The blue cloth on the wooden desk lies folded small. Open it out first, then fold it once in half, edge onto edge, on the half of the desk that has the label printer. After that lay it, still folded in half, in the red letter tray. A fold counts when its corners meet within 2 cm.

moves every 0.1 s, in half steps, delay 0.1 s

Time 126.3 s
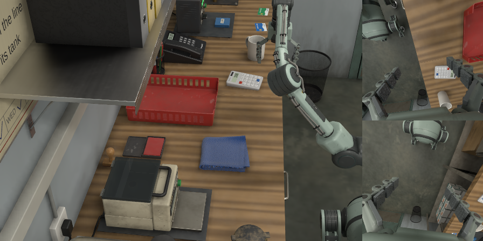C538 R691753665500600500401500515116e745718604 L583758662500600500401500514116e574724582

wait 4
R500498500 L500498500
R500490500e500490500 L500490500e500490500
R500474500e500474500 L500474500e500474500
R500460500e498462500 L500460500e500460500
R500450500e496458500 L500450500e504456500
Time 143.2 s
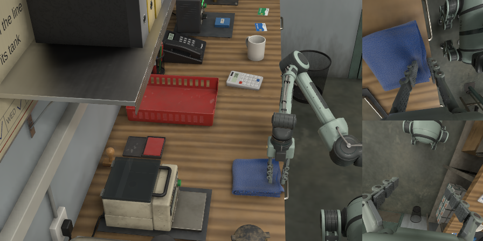C538 R691753665500600500401500514116e745718604 L572806557500600500599500485025e595747639

L496504500500500498490
L496504502500500498492
L498504502500500500494
L498504502500500500495
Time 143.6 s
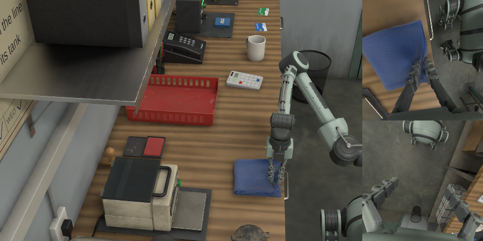C538 R691753665500600500401500514116e745718604 L571806557500600500599500485009e594747639

hold
L498504500
hold
hold
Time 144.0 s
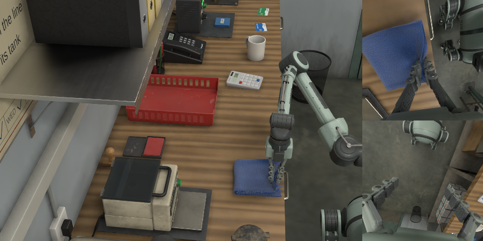C538 R691753665500600500401500514116e745718604 L571806557500600500599500485007e594747639

L496496502
L492486502
L488474501
L482462503
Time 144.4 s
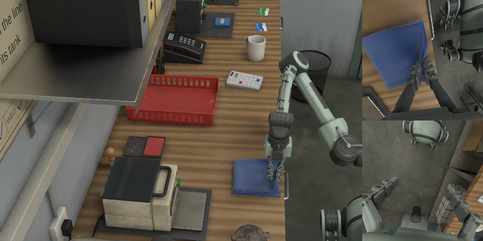C538 R691753665500600500401500514116e745718604 L570804557500600500599500485007e594747639

L474456505500500496500
L464456504498500494500
L458458504498500494500
L458462506500500494500
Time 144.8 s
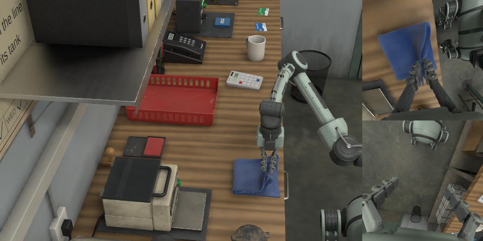C538 R691753665500600500401500514116e745718604 L563795558504600499599496485007e593746637

L466470506500500496500
L478482503500500498500
L490492502
L498498500
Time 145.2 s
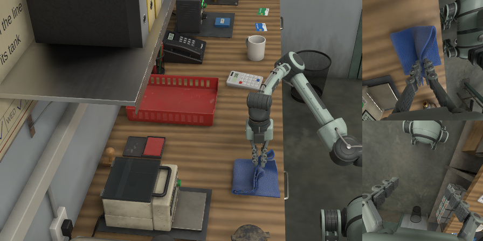C538 R691753665500600500401500514116e745718604 L556789559507600499599493486007e590745634

hold
hold
hold
L486494501500500496500
L470488505498500494500
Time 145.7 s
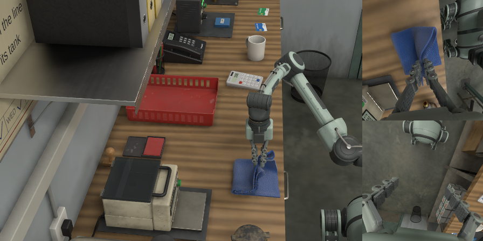C538 R691753665500600500401500514116e745718604 L556789559506600499599494486007e590745634

L448482508498500492500e481492479
L431476511498500490500e486470465
L419478510499500488500e474474457
L413488512499500488500e458492456
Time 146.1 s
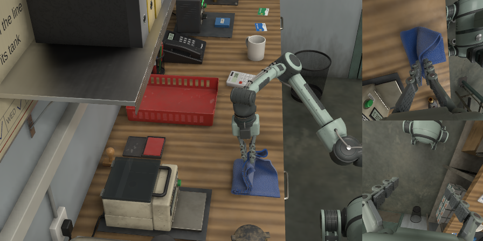C538 R691753665500600500401500514116e745718604 L546785561513599498598486486007e586742630

L411504512499500486500e458490450
L411518512499500486500e452496446
L413526512499500486500e442516449
L417532512499500486500
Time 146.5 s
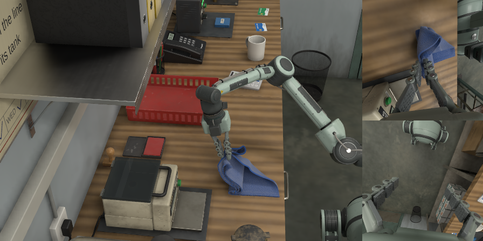C538 R691753665500600500401500514116e745718604 L526785563525597496596475486007e576741619

L425540511499500488500
L434546509499500488500
L442550507499500488500
L450552508501500488500e458534448
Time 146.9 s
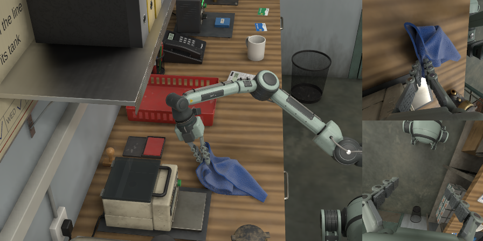C538 R691753665500600500401500514116e745718604 L510793566536593494592464487007e562749608

L462548506500500490500e468520450
L472540503500500492500e478512455
L480530501498500494500e484508463
L488520501e489504477
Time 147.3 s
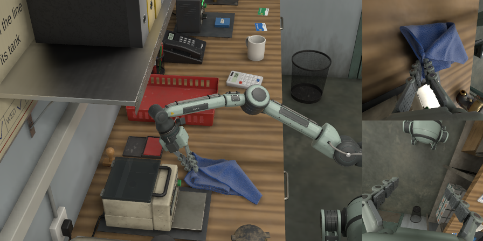C538 R691753665500600500401500514116e745718604 L501803567544590494589456487007e555755597

L494508502500500500500
L498502500
hold
hold
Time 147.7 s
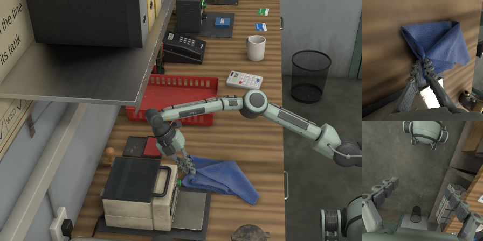C538 R691753665500600500401500514116e745718604 L499806568545589493588455487007e553756594

L500498500500500500519
hold
L500498500
L500498500
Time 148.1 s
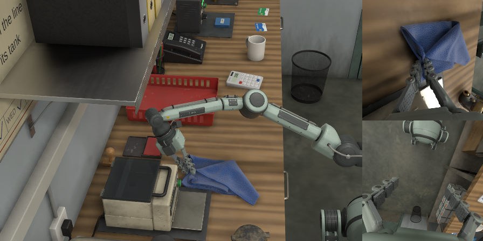C538 R691753665500600500401500514116e745718604 L499805568545589493588455487007e553756594

L500496500e500492492
L500494500e501488488
L494484502e501480468
L490474502500500504500e504470462
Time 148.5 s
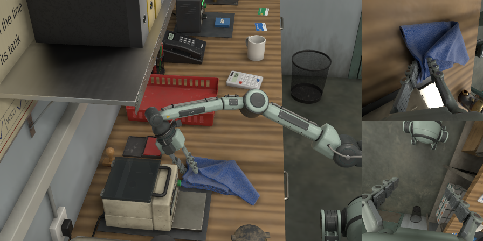C538 R691753665500600500401500514116e745718604 L499804568545589493588455487026e554754593

L490462500503500514500e518462491
L498460500505500528506e540446538
L510466498506500540500e565436577
L520474499506500546508e576446598
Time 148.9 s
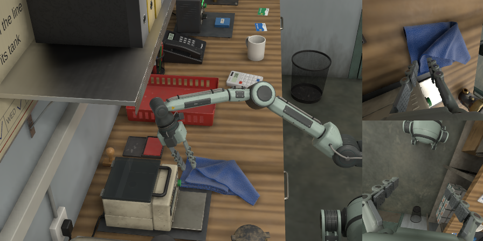C538 R691753665500600500401500514116e745718604 L497796568531595496594469486026e558745592

L522480499506500544500e572460585
L518486499504500534500
L510492496501500520500
hold
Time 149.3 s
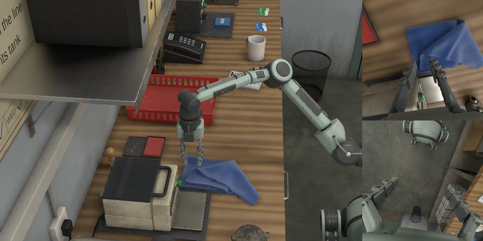C538 R691753665500600500401500514116e745718604 L502792567501600500599499486034e574736609

hold
hold
hold
L498506492500484504500
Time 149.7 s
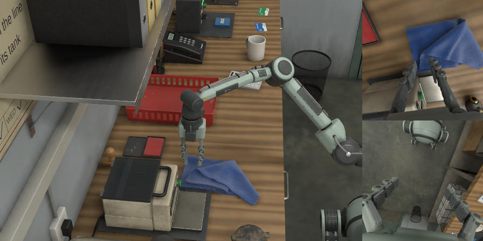C538 R691753665500600500401500514116e745718604 L502792567500600500599500485034e575735610

L495512486500468508500
L491516480499456512500e497512514
L491520476497448514500e497516518
L491522474497444514500e495522520
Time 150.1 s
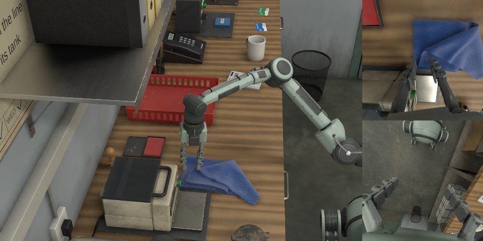C538 R691753665500600500401500514116e745718604 L500795564493600498599507512034e575737612

L491522478497448512500e493524520
L495526484498464508500
L496530492498482506500
L498528498
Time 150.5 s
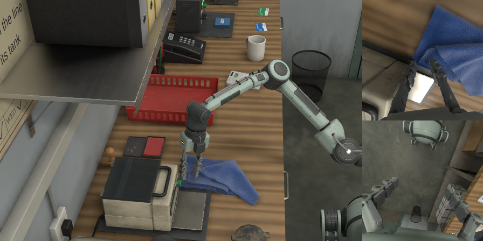C538 R691753665500600500401500514116e745718604 L499801559487599493589515543034e573741616

L500522500500500500492
L502512500
L502504500500500500490
hold
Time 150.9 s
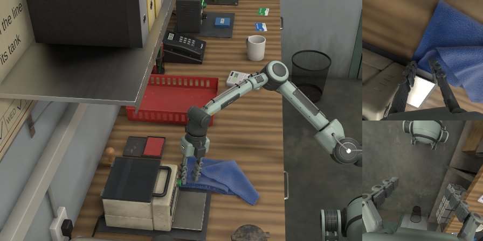C538 R691753665500600500401500514116e745718604 L499805559486599493588515544032e573743618

L502500500500500500490
L502500500500500500490
L502502502500500500491
L502502502500500500493
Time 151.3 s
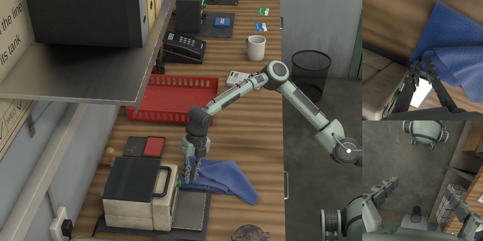C538 R691753665500600500401500514116e745718604 L499805559486599493588516544013e573743618

L502500502500500500495
hold
hold
L502502500
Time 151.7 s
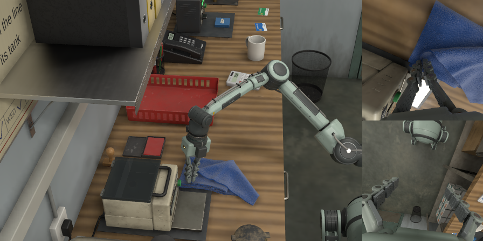C538 R691753665500600500401500514116e745718604 L500805560486599493588516544004e573743618

L502502500500500500490
L500500500
hold
L500498500
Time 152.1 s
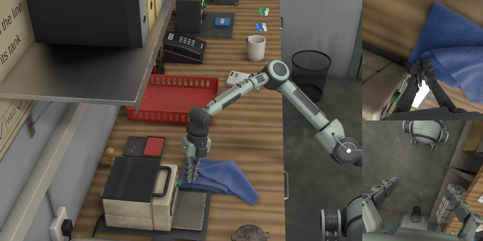C538 R691753665500600500401500514116e745718604 L500805560486599493588516544003e574743618

L504490502
L510478506
L520460511e522482507
L527446513e530476509
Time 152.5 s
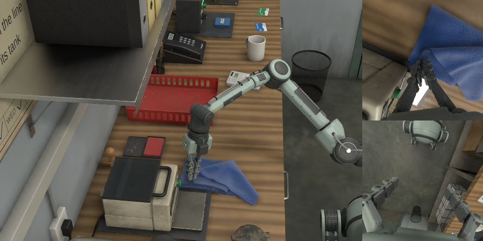C538 R691753665500600500401500514116e745718604 L501802561486599493588516544003e575743619

L533438518e533478514
L537436524e537482518
L544436534e545482524
L552434542e553484528
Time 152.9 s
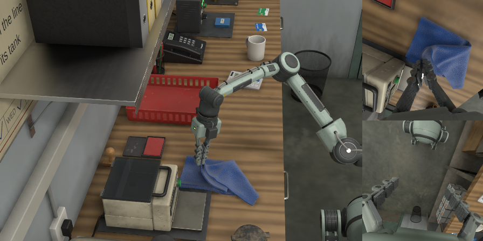C538 R691753665500600500401500514116e745718604 L509788565486599493588516544003e582738622

L558436551e559488531
L559436557e561490533
L561436559e561492531
L563442557e561494527
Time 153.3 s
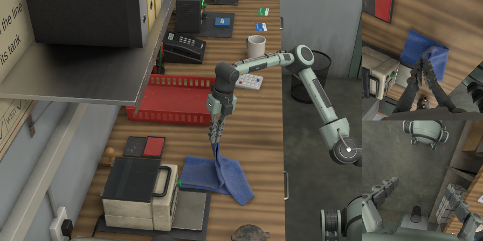C538 R691753665500600500401500514116e745718604 L522773577485599493588516544003e595735629

L565458559
L567478561
L573504563500500500500
L575522564e580536548
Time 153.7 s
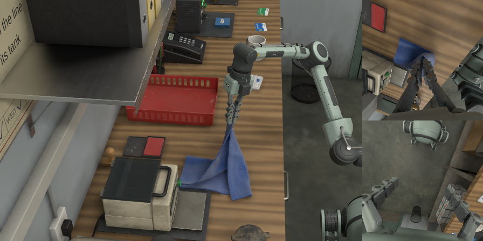C538 R691753665500600500401500514116e745718604 L537766590485599493588517544003e610736637

L577530564e582542542
L577534562e582550540
L574542555498500500500e580558536
L570550545498500502500e581562532
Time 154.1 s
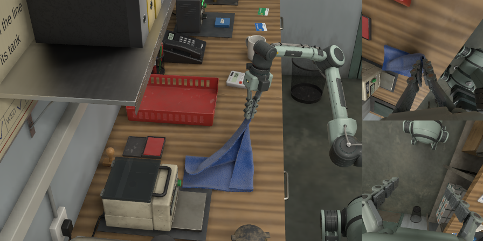C538 R691753665500600500401500514116e745718604 L554773604484598492588518544003e628746647

L564562535498500504500e577568526
L561568527498500504500e575574519
L559570523498500504500e574576511
L555566519498500504500e572574505
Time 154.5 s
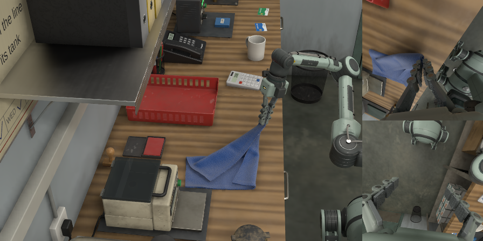C538 R691753665500600500401500515116e745718604 L569787611480598491587522544003e646762653

L545560512496500506500e566572499
L536554508496500506500
L530548503496500506500
L524540501498500506500
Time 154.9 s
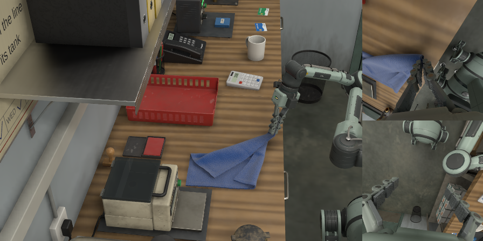C538 R691753665500600500401500514116e745718604 L578800614475596488586527543003e661778653

L518530499498500504500
L510518500e512532499
L506508500e498526504
L502502500500500500500e498510502
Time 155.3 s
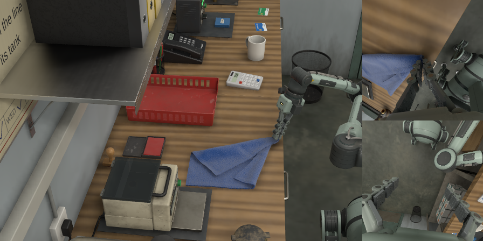C538 R691753665500600500401500514116e745718604 L582806614473595486585530543003e667788651

hold
hold
L500500500500500500521
L500498500
L500496500
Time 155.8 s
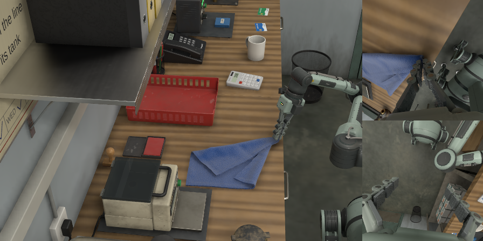C538 R691753665500600500401500514116e745718604 L582806614473595487585530543003e667789652

hold
L500498500
L500494500
L502480502
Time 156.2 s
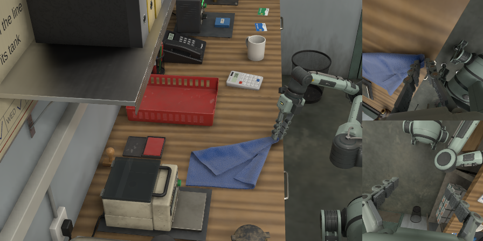C538 R691753665500600500401500514116e745718604 L582806614473595487585530543022e667788652

L502468502500504500500
L488466491500520494500
L471468479499538488500
L453478468499552482500
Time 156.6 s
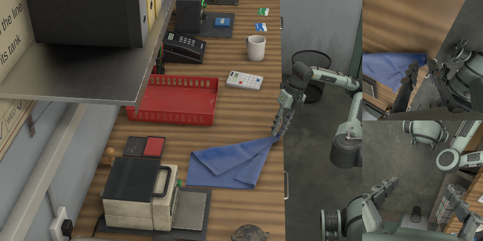C538 R691753665500600500401500514116e745718604 L581800613474596488588529537024e665782652

L444486459499558480504
L440490457501560480500e417376478
L440488457501562480505
L442488455499564480500
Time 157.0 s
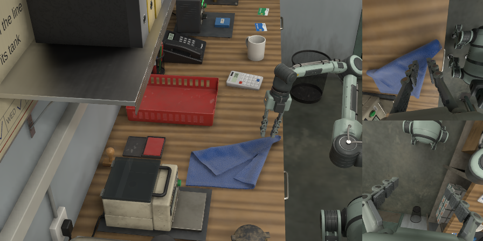C538 R691753665500600500401500514116e745718604 L569796605486599497599514496025e648756650

L440490455499564484500
L436496453499564488500e420424446
L432502449498564494500e427432443
L428504447498564500500e431442441
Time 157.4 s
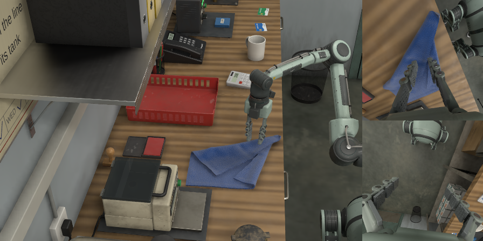C538 R691753665500600500401500514116e745718604 L556794595500600501586501449029e628735640

L428506447500564502503e435450437
L428508447500564502500e435456433
L428508445500566502504e435466433
L426508445500566504500e428490453
